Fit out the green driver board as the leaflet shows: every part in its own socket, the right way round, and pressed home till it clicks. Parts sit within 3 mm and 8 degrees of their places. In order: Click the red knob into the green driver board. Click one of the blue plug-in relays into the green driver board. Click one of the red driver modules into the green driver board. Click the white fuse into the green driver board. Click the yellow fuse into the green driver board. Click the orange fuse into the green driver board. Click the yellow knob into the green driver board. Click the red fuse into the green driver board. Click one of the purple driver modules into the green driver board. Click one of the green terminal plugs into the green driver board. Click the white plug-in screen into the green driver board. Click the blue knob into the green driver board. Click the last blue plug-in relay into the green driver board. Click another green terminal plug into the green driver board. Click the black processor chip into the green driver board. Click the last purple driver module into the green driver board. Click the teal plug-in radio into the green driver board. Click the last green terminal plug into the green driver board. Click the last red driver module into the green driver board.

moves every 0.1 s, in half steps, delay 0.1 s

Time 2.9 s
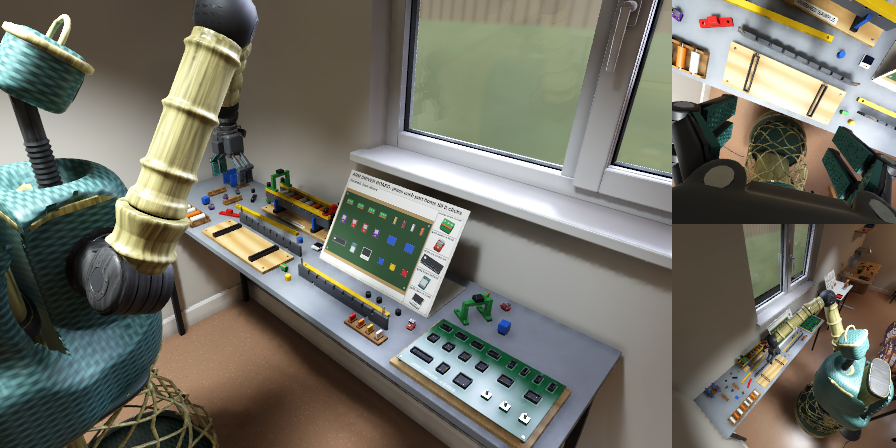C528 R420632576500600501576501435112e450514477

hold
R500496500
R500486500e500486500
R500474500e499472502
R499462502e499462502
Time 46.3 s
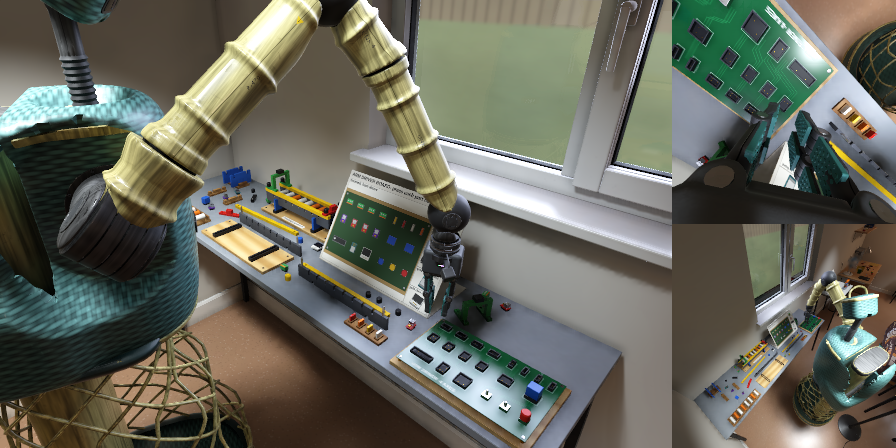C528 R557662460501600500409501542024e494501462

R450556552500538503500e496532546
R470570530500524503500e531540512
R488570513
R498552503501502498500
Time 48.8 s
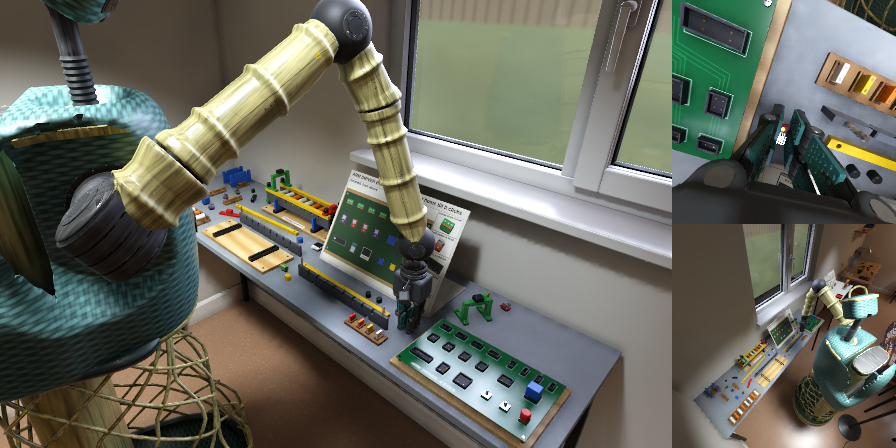C528 R546688472501600500425500566012e502518472

R500448500
R498418499
R500402497
R511396485
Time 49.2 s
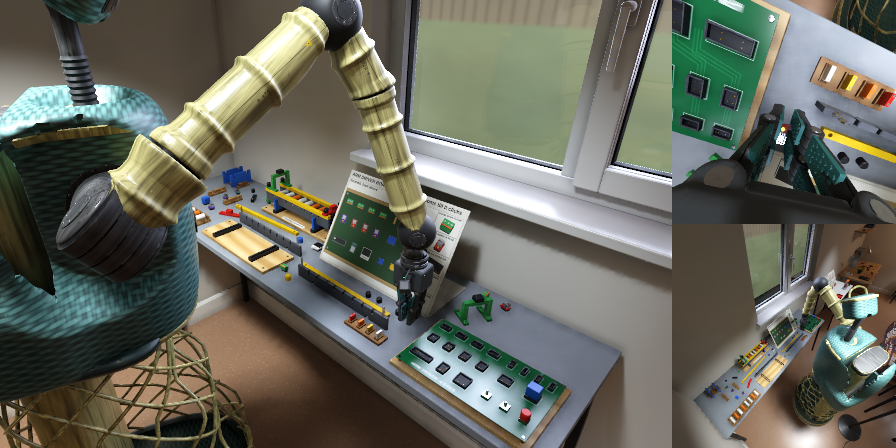C528 R546678472501600500425501566012e496511472

R523410472499504502500e459446478
R542446446499506502500e498472462
R557482425500506500500e533498455
R564504415502508501500
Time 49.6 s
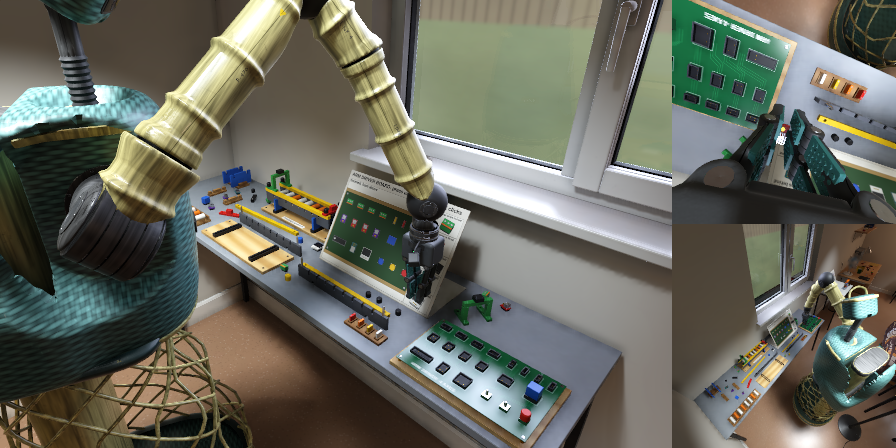C528 R550659465501600500427501568012e488499467

R559516419500508500500
R540538445
R520562470498502499500
R508564489498502499500
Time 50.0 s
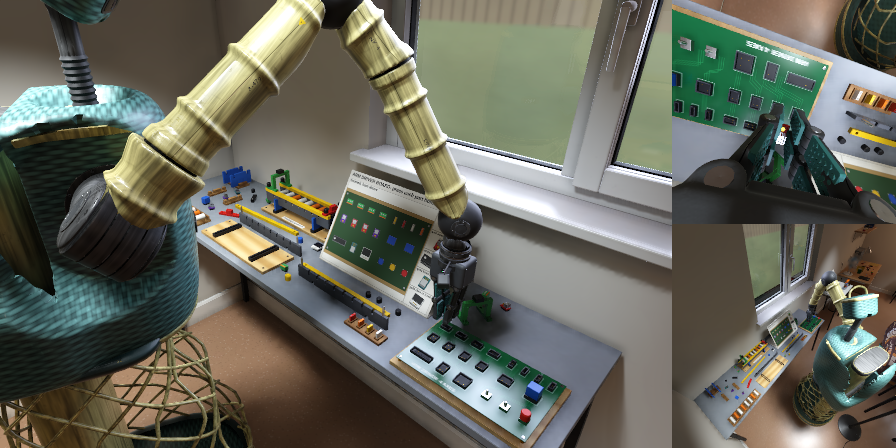C528 R562663449500600501430499571012e499503457

R502554497
R498536499
R498524499
R500514500
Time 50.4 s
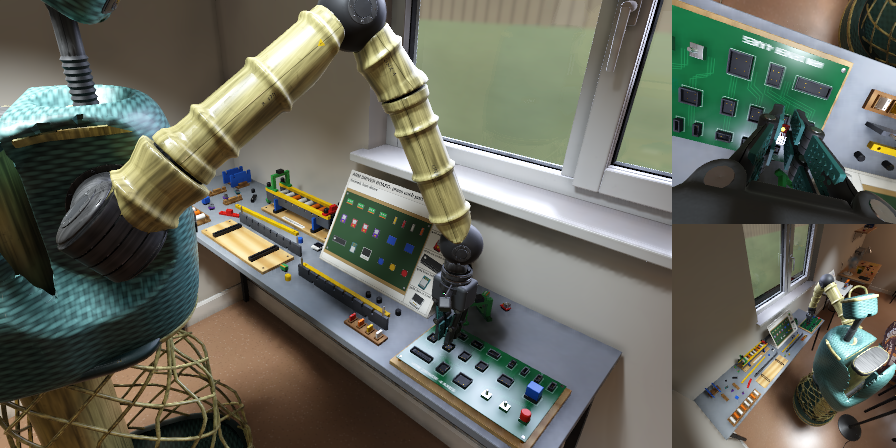C528 R563675447500600500431500572012e507512456

R499508502
hold
R500500503
R500500503
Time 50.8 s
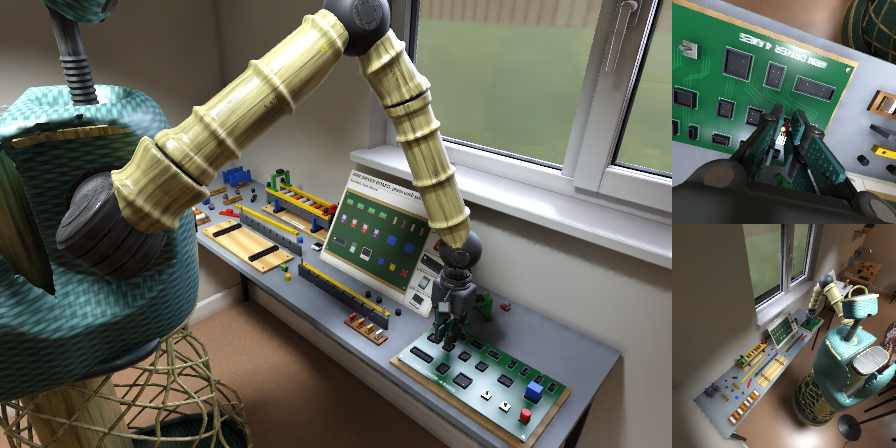C528 R563677447500600500431500572012e508513456

hold
hold
R500510500
R502520501
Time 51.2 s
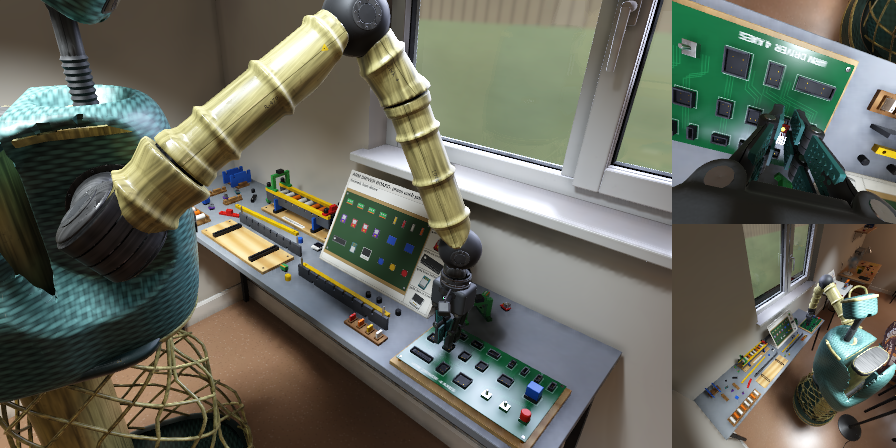C528 R563677447500600500431500572012e508513456

R503518502
R503508500
R502506501
R499506504
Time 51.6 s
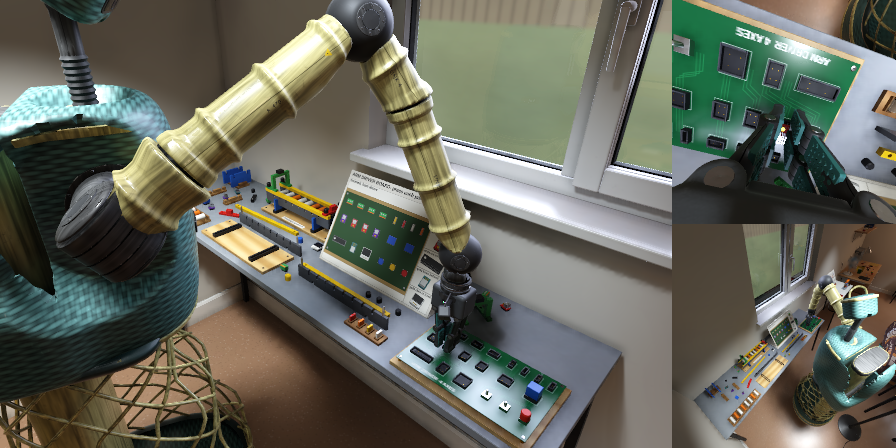C528 R564680447500600500430500572012e510515456

R498508503
R494508501
R497512498
R500516497
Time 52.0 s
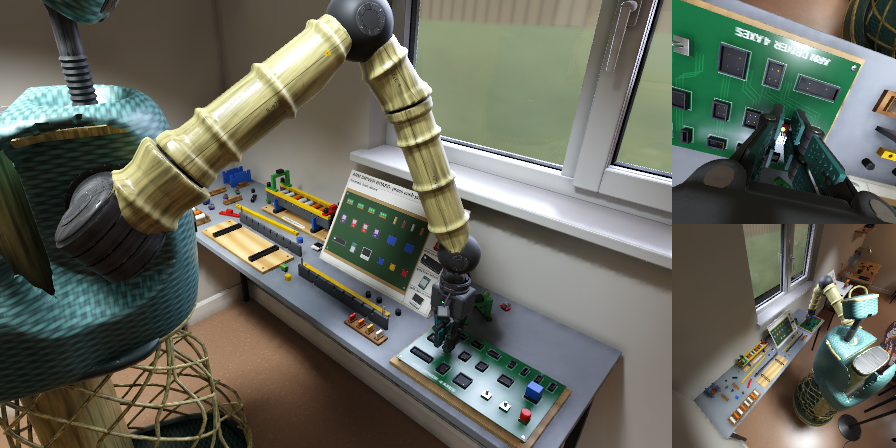C528 R563680447501600500431500572012e510515455

R501522498
R500530500
hold
R500526500
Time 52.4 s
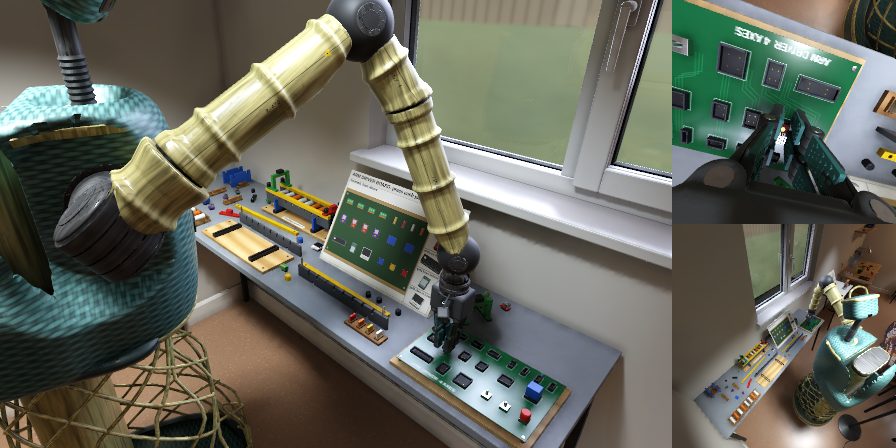C528 R563681447502600501431500572012e511515454

R500514500
R500502500
R500500500
hold
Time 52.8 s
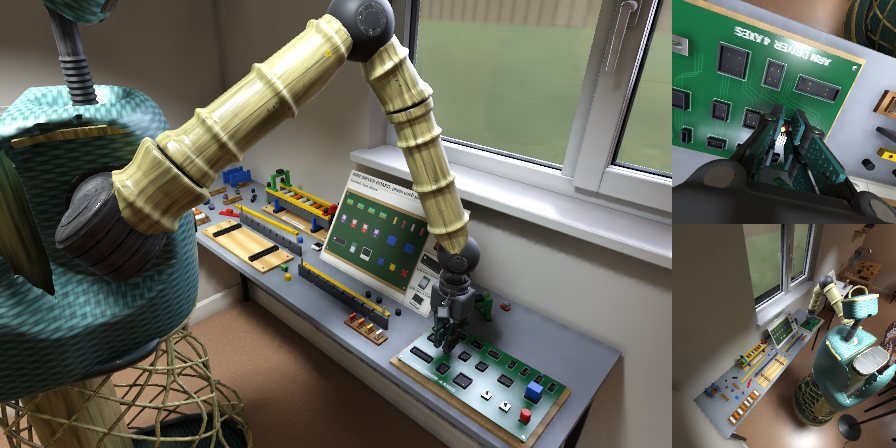C528 R563681447501600501431500572012e510515455

R500500500
hold
hold
R500496500
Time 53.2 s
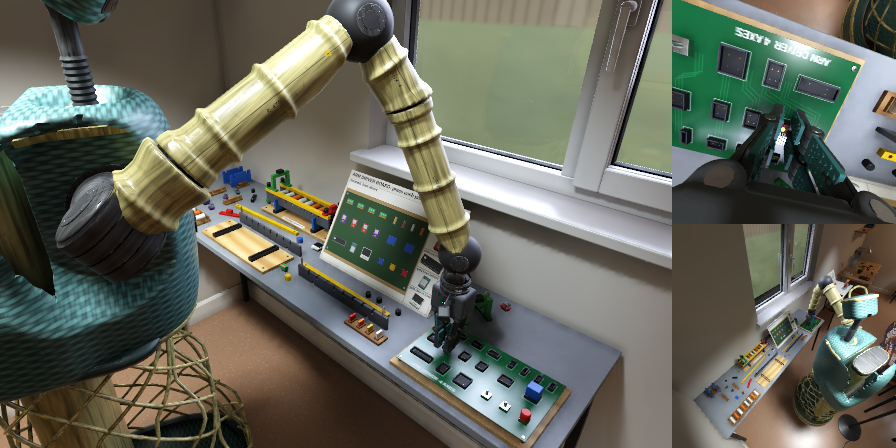C528 R564680447500600500431500572012e510516456

R500492500
R500492500
hold
hold
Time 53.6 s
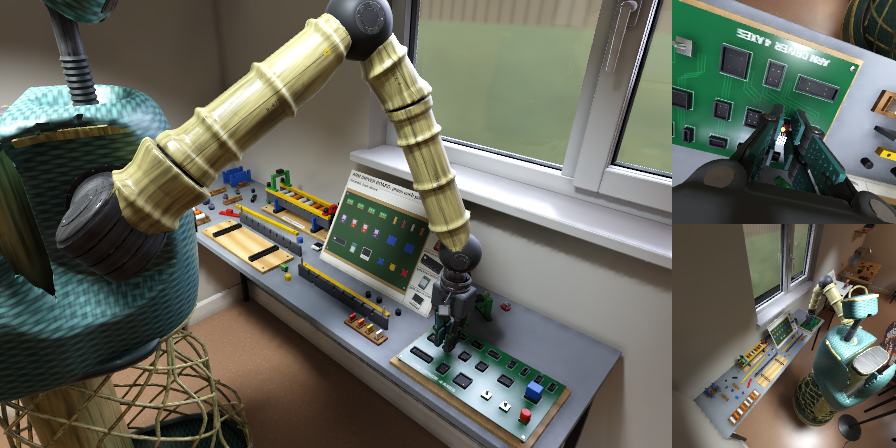C528 R564679447500600500431500572012e509515456

hold
R499496502
R499494502
R500492500
R500492500
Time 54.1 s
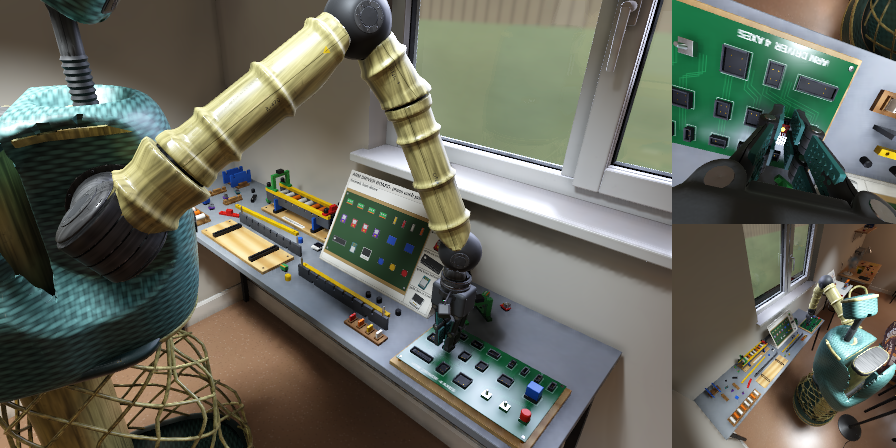C528 R564679447500600500431500572012e509514456

hold
hold
hold
R498512499
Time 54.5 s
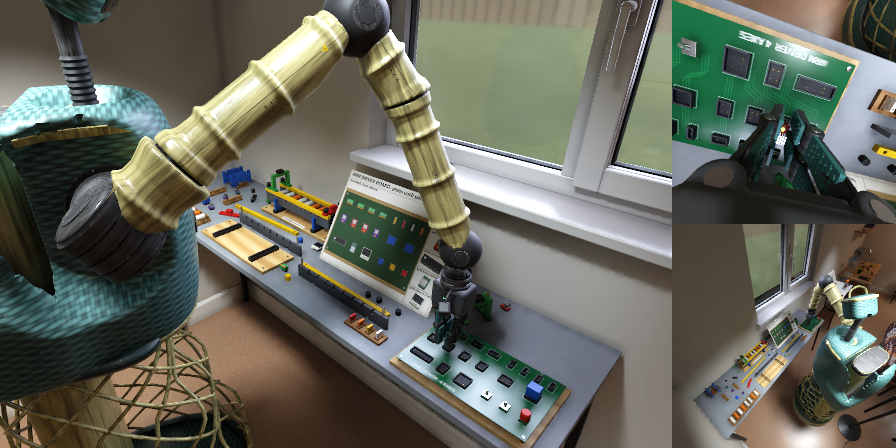C528 R564678447500600500431500572012e508514456

R498520499
R499516502501500498500
R499508504
R500504503
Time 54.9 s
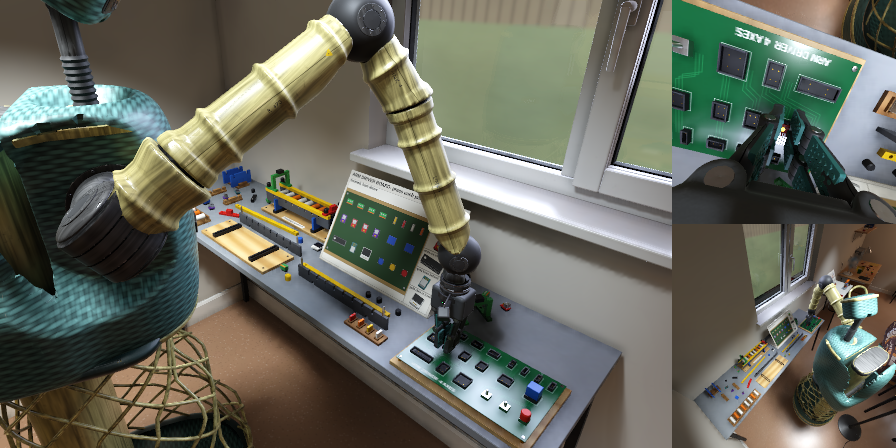C528 R563681447501600500431500572012e510515455

R503504500
R501506498
R498508496
R497510498
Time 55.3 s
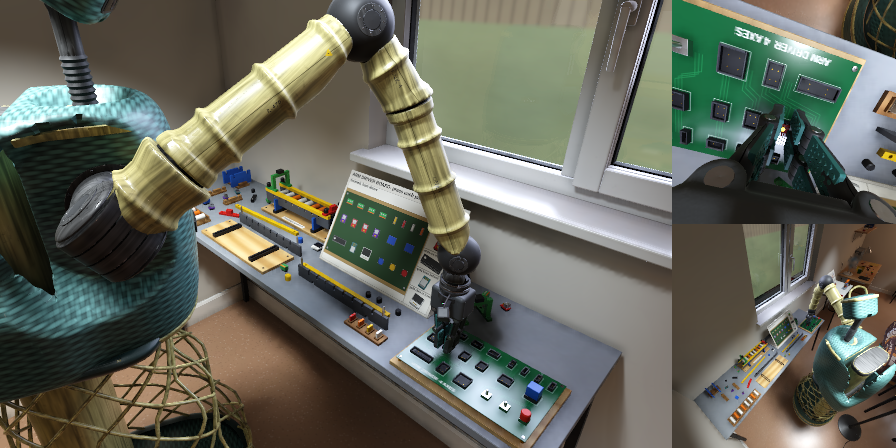C528 R563681447501600501431500572012e510515455

R497512500
R497516500
R499520502
R500522500
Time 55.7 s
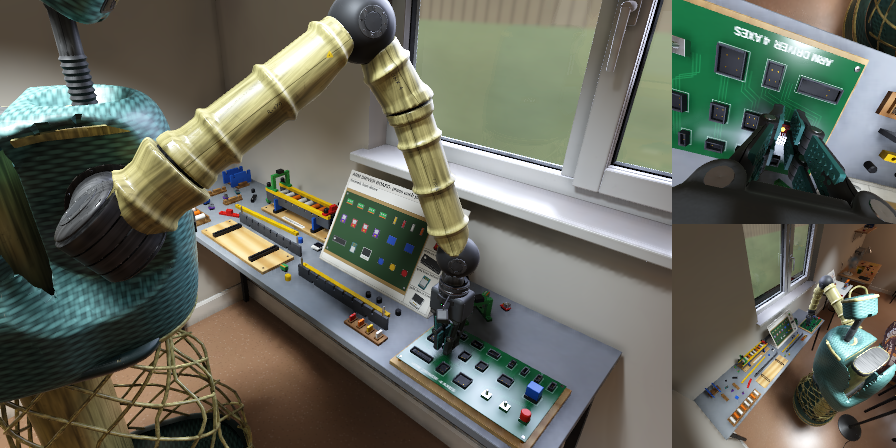C528 R563682447502600501431501572012e511516455

hold
R499522502
hold
hold
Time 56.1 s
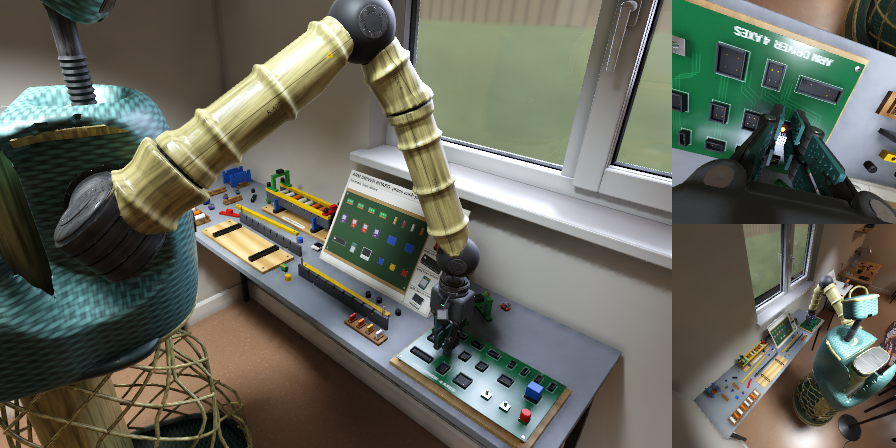C528 R563682447502600501431501572012e511516454

R499506502
R499494502
R499492502e498494496
R499490502
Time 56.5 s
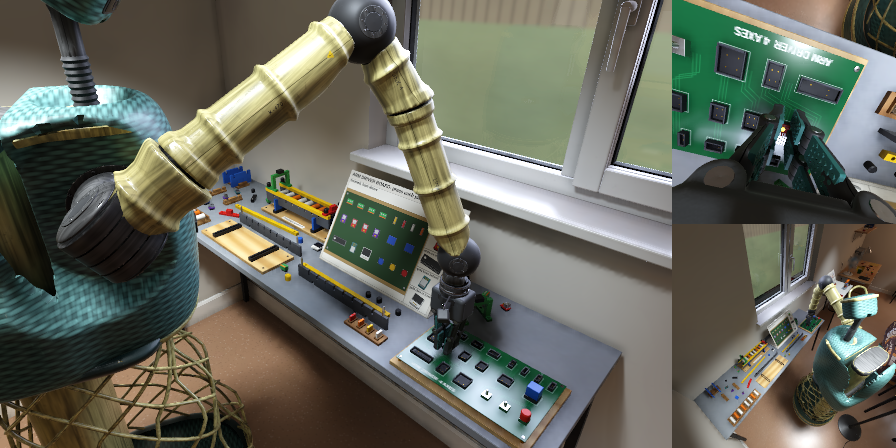C528 R563682447501600500431500572012e510516455

hold
hold
R500490500500500500512
hold
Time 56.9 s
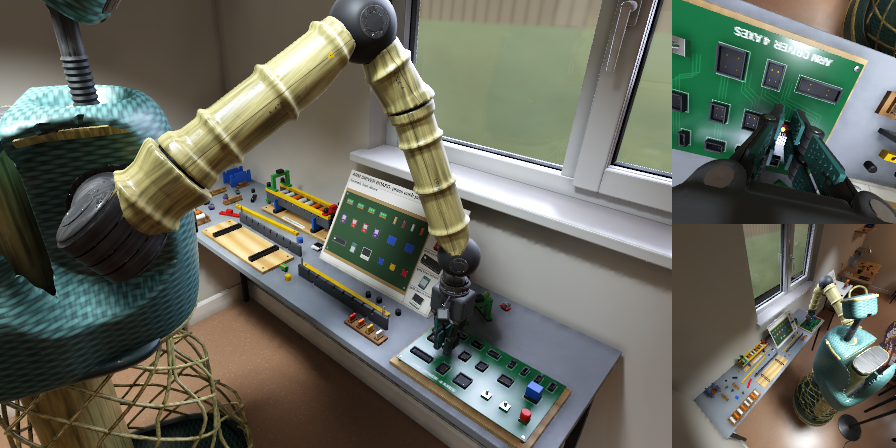C528 R563682447501600500431500572012e510516455

hold
hold
R500502500
hold
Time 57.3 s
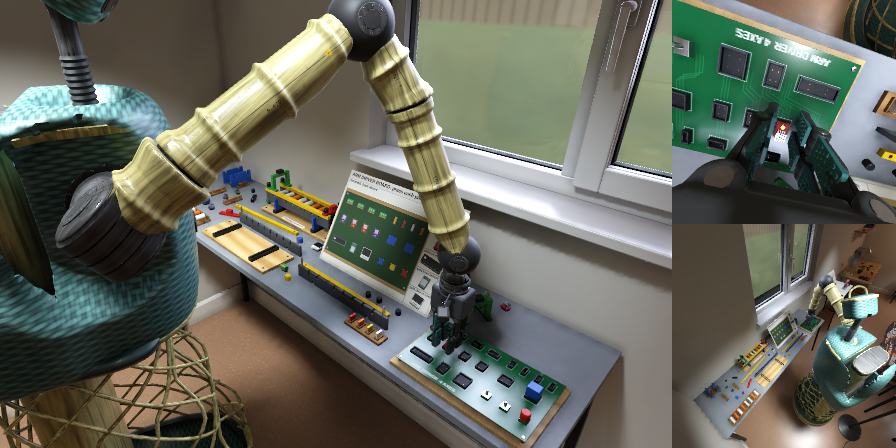C528 R563680447501600500431500572024e510515455

hold
R499476502
R497452500500500500493
R484424505500498500500
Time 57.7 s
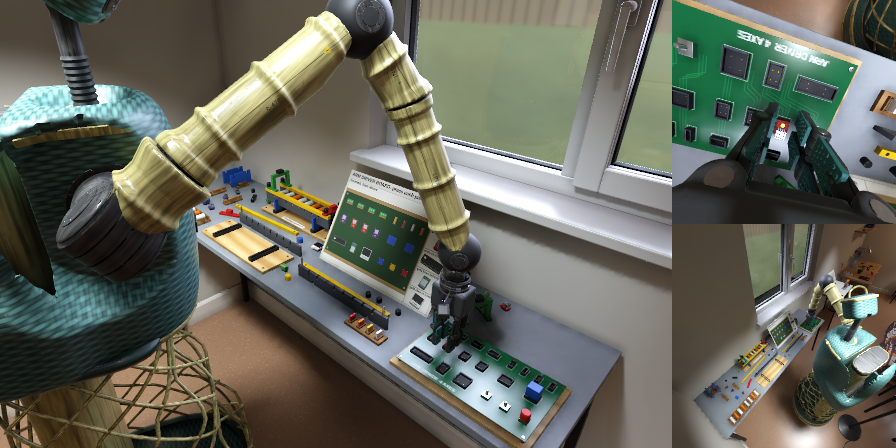C528 R564677447501600500431500572023e509514455

R465418511500496500500
R439448520500492500500
R412486525499490502500
R401504527
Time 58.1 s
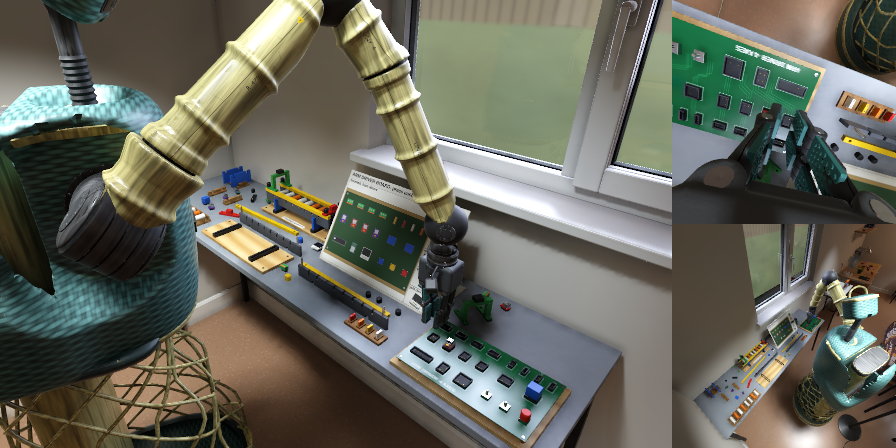C528 R553664450501600501428501569017e498501456

R399504530499502502500
R403500535502506501500
R409504540502508501500
R435530532500508500500
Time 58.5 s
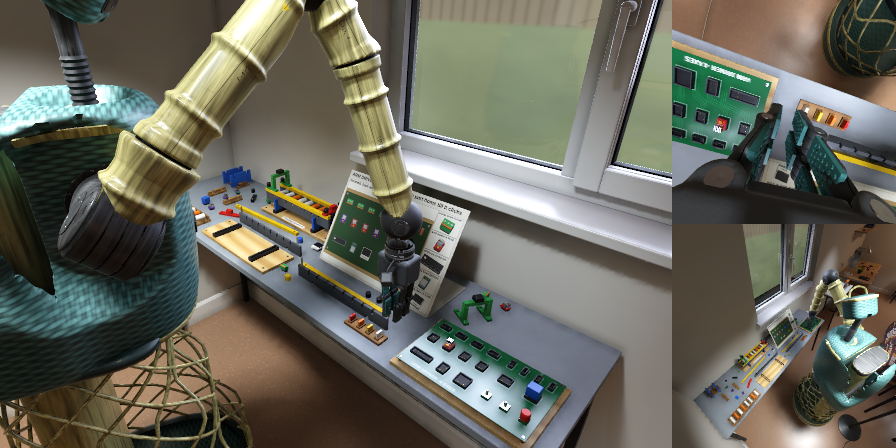C528 R532665457501600501429501570017e489496460

R462556522499504502500
R485562511500502503500
R496552505
R498536499
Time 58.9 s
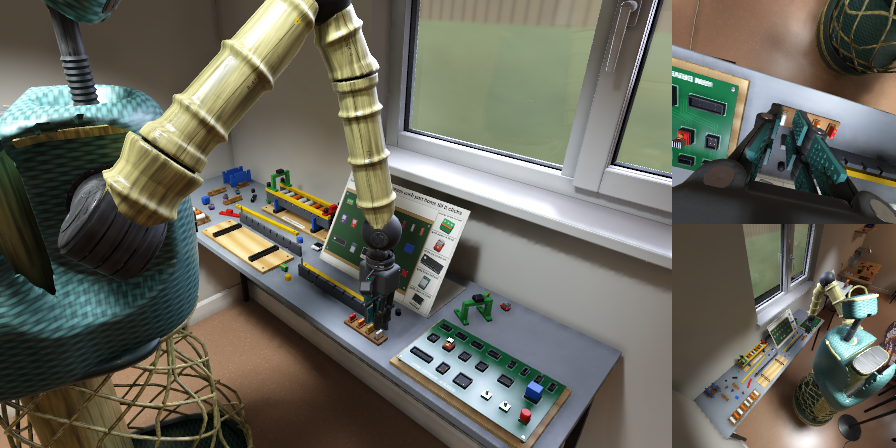C528 R525676462500600500431500572017e493501463

R497524500
R499514502
R500506500
hold
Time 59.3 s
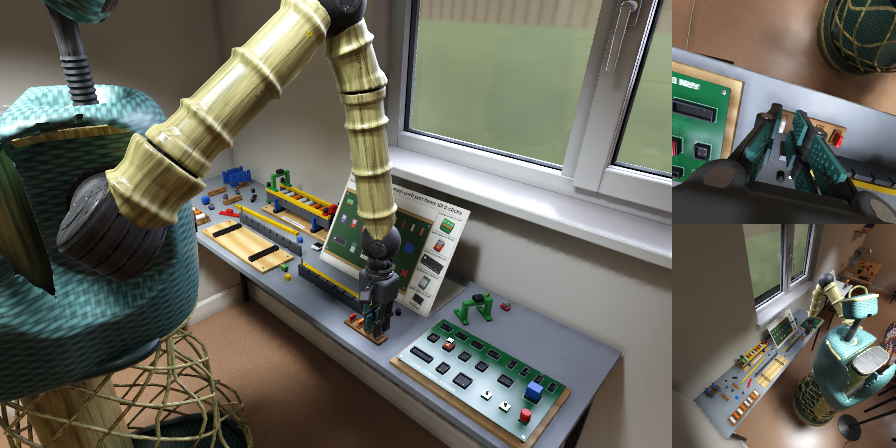C528 R524681462500600500431500572017e498506462

hold
R500500500
hold
R500502500
R497510500
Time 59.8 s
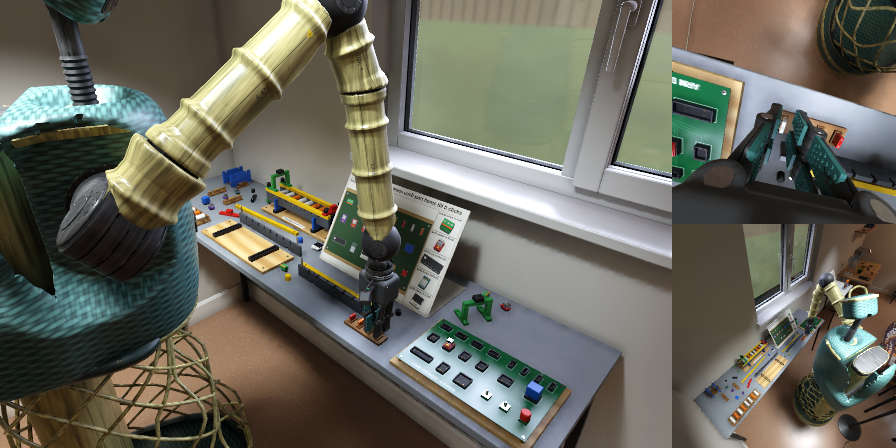C528 R524681461500600500431500572017e499506461

R496522499
R498526499
R500522500
R500514500
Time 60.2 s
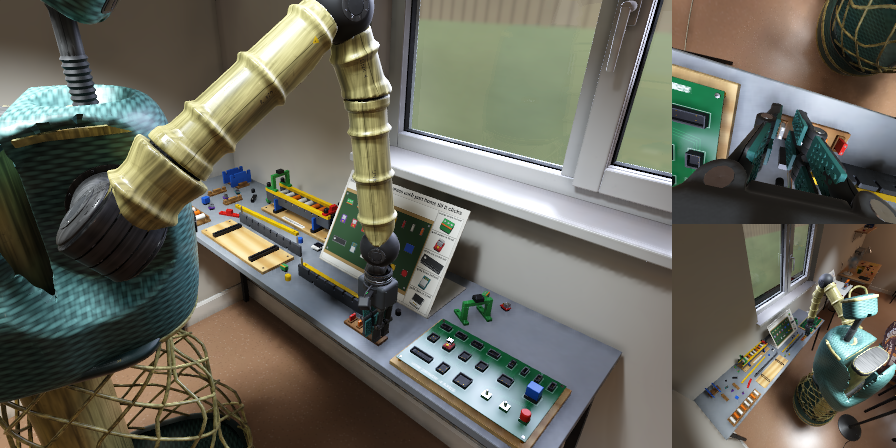C528 R524685461500600500431500572017e502509460

hold
R500502500
R500500500500500500483
hold
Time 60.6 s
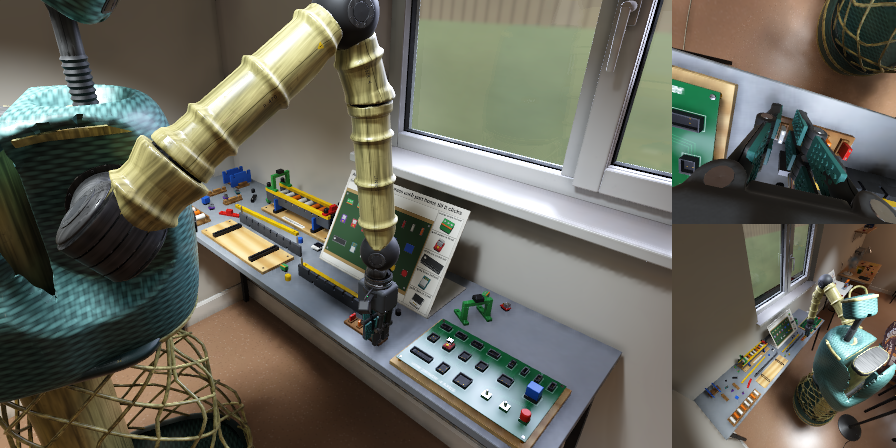C528 R524687461500600500431500572017e504511460

hold
hold
hold
hold
R499478502
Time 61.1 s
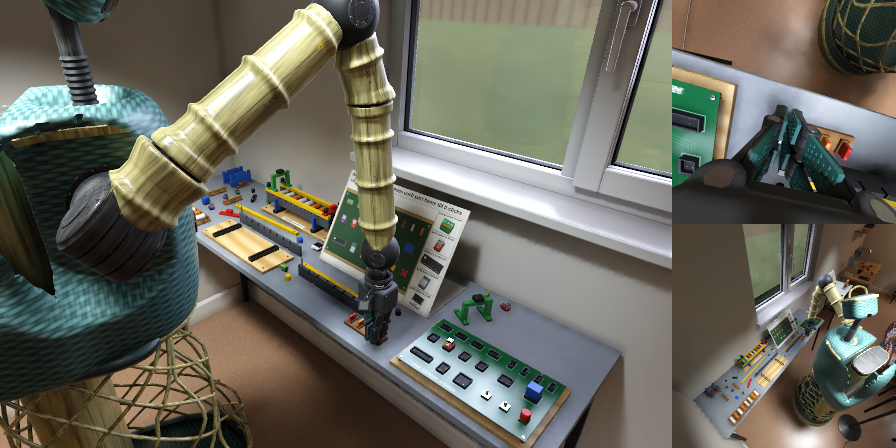C528 R524687461500600500431500572005e504511460

R500452500
R500424500e439440510
R507408498e424430509
R527414483e435442505
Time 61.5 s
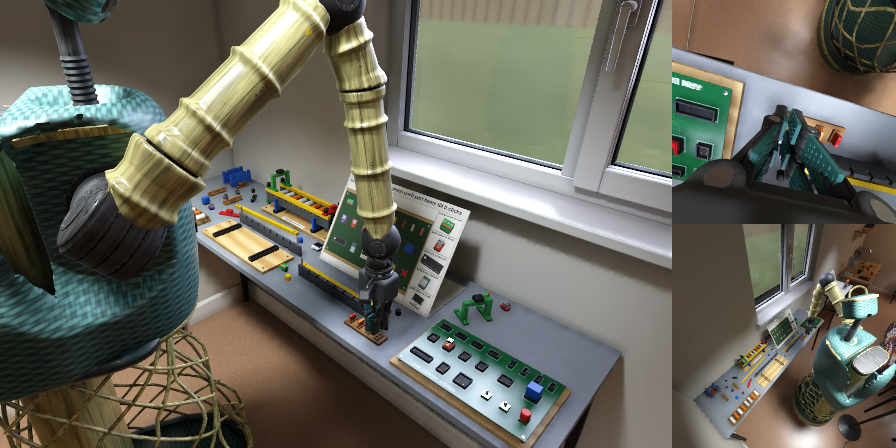C528 R524677461501600501431500572005e496503461

R552432469e460464493
R575460458500498500500
R584484452
R590498451
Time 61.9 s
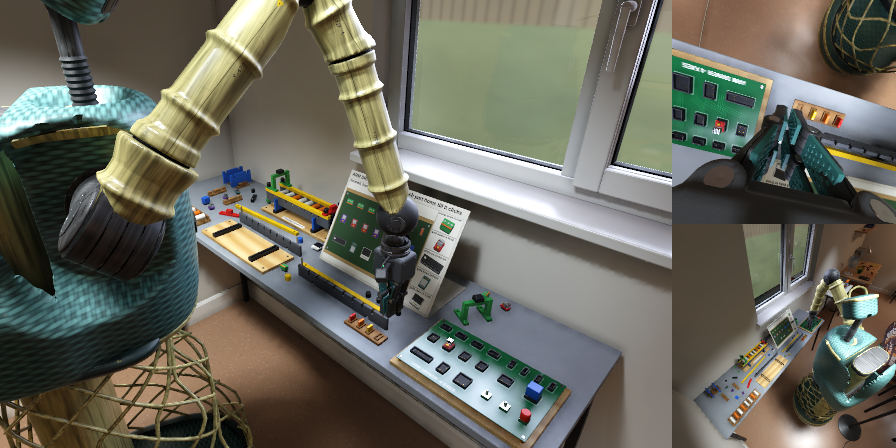C528 R534662455501600501431500572005e488494459

R590504451
R588506450498498499500
R590506451
R592502458
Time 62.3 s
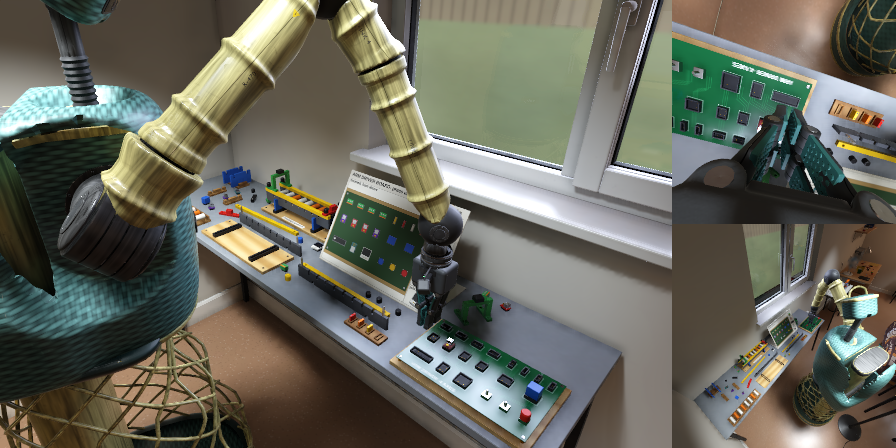C528 R554662444500600500430500571005e497499453

R595498465501502498500
R596492466
R593492464e538530475
R593494461e539534474
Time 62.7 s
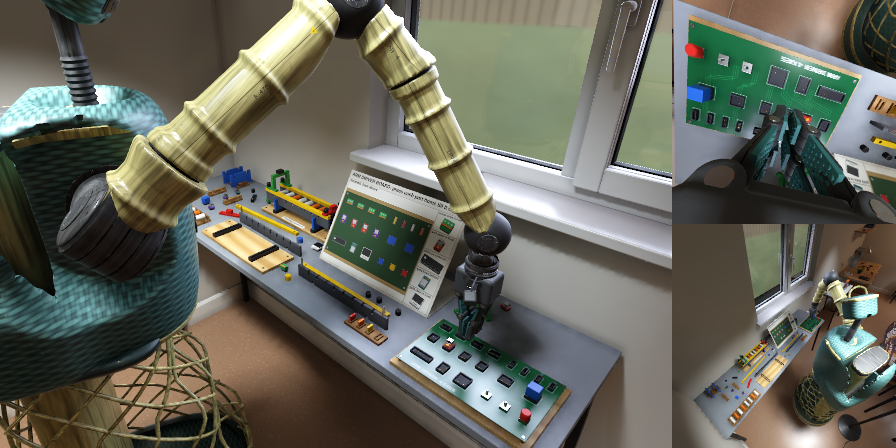C528 R577662435500600501430500572005e508508447

R593496461e540538472
R590508461e543546472
R587520462e546554471
R568538471e545558476
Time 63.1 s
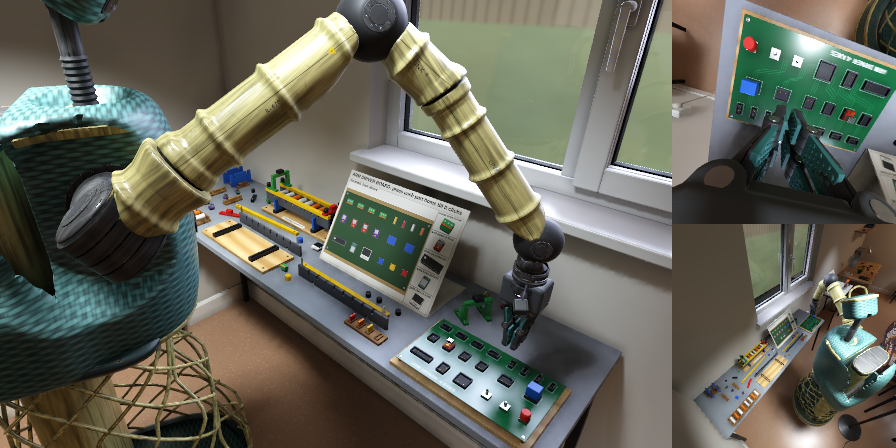C528 R595662427500600501430499572005e515515443

R547550480e537554483
R523552489e528546488
R508546496e519534494
R500534500e512522497
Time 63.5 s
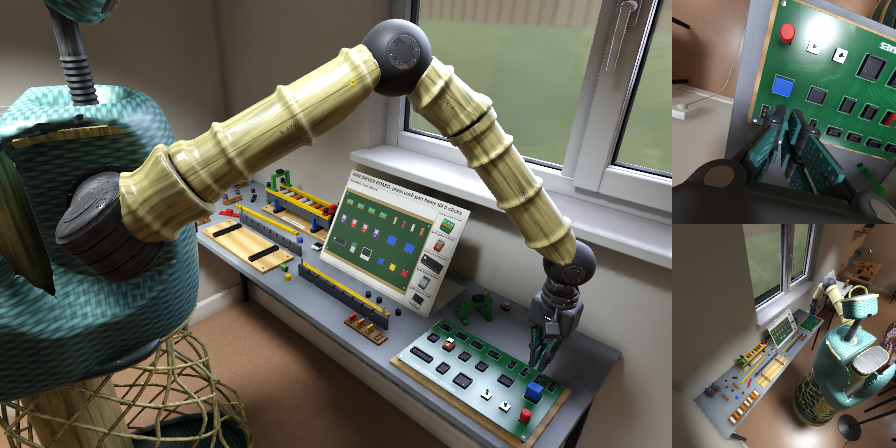C528 R606672422500600501430500572005e524527439

R499524502e508514499
R498514503e504510501
R499506502e502504501
R499502502
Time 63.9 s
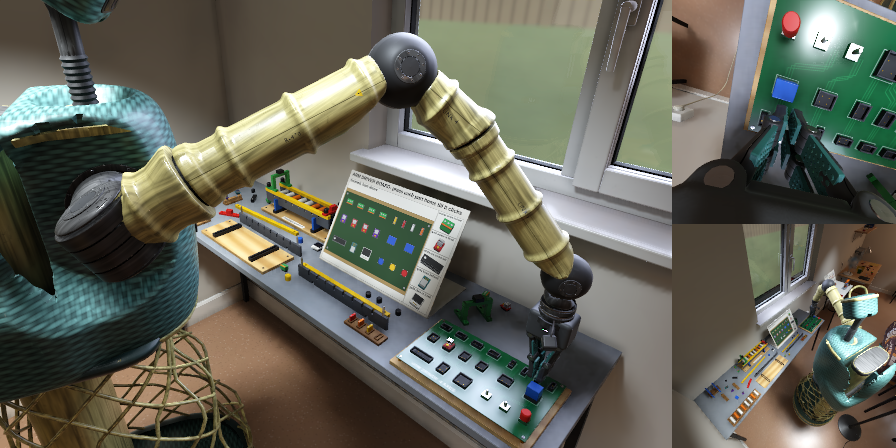C528 R606677422501600501430500572005e526531438

R498500503
hold
hold
R500498500
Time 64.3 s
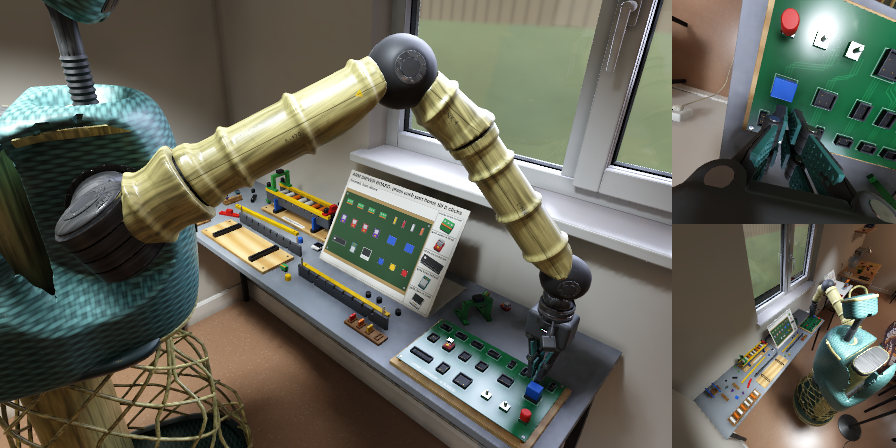C528 R606678422501600501430500572005e526532439

hold
R500498500
R500498500
R500498497
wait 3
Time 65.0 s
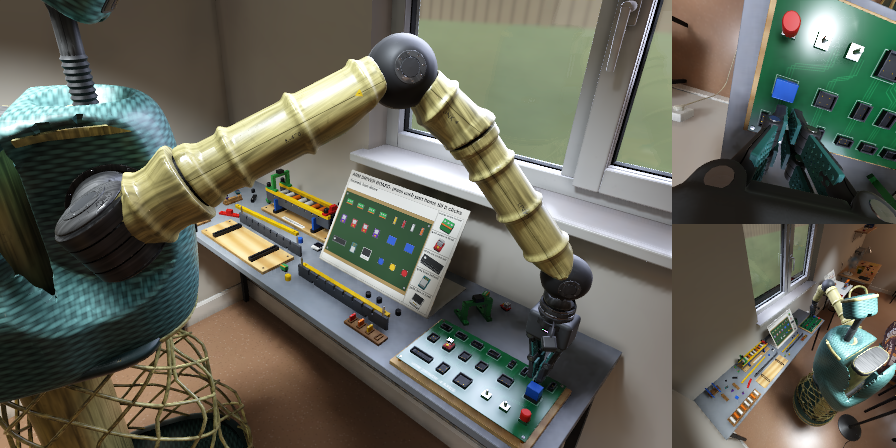C528 R606678422501600501430500572005e526531438

R499502502500502500500
R499504502
hold
R500502500
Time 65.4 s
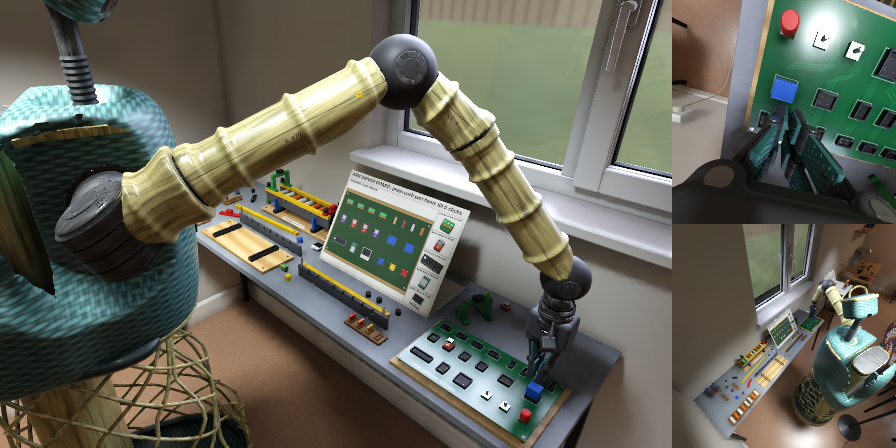C528 R606678422501600501431500572005e526532439

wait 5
R499498502
hold
R499500502
R499500502
hold
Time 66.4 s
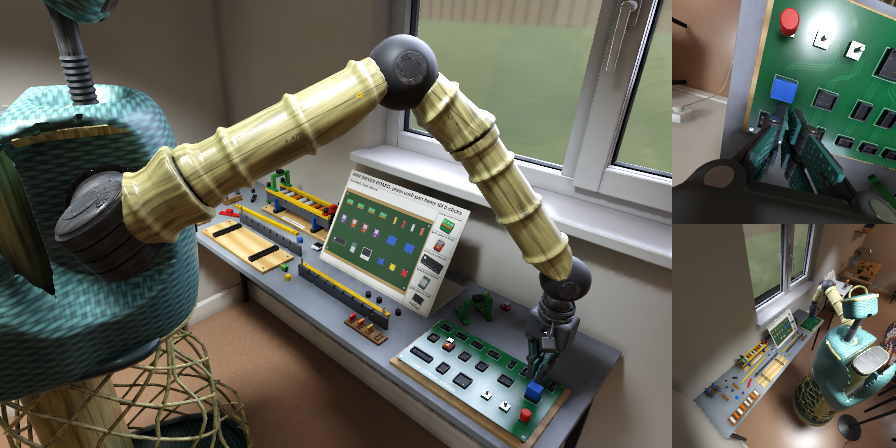C528 R606678422501600501431500572005e526532439

R499500502
R499508502
R500518500
R503516500
hold
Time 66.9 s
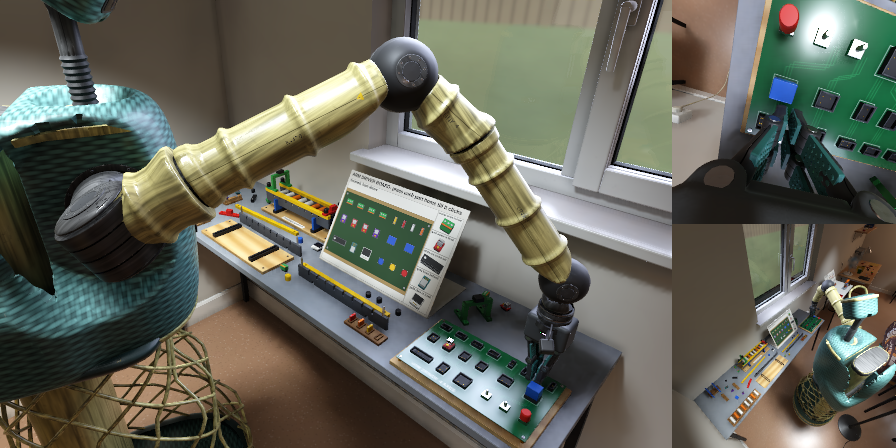C528 R606680422501600501431500572005e527533439

R500504503498500499500
R498504506
R496506505
R496508502
